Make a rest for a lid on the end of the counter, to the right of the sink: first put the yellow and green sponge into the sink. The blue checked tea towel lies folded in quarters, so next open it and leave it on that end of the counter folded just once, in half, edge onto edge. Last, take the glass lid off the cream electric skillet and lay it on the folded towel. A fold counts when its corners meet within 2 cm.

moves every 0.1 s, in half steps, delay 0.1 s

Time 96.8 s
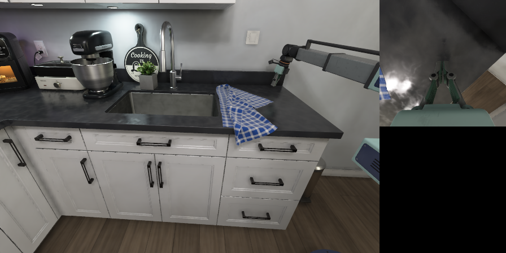C530 R648589557486598517583502556002e660535522

R435478394486548496500
R435480394486548496518
R435480394484548496500
R437480393484548496507
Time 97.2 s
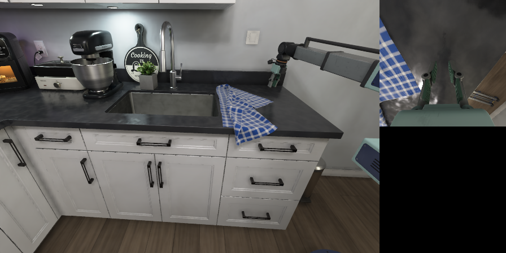C530 R638585540493599513595503531031e648531508

R437480393484548496500
R438484397486550496507
R442494404486550496500
R448516411487542497500
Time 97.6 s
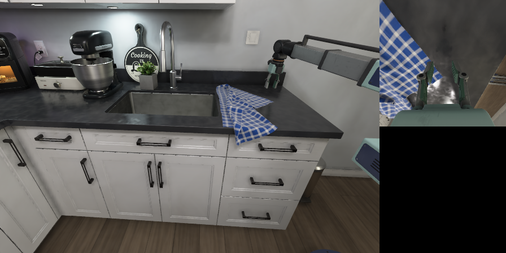C530 R628582523498600506600502504046e637528496

R454546417491528498500
R464566431
R473572449
R486564471
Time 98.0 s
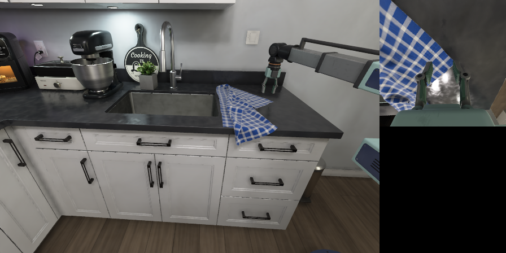C530 R619587509500600501599500485046e629532485

R494556487
R497540497
R499524498
hold
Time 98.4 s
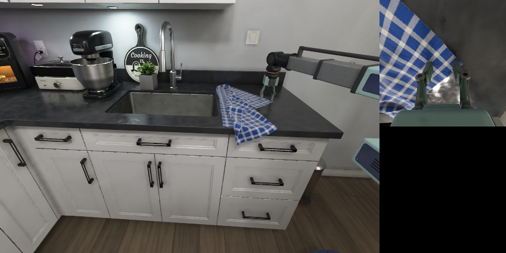C530 R618597505500600501599500485046e628541482

hold
R496504501498500501490
R492504502498500501490
R488504501498500501490
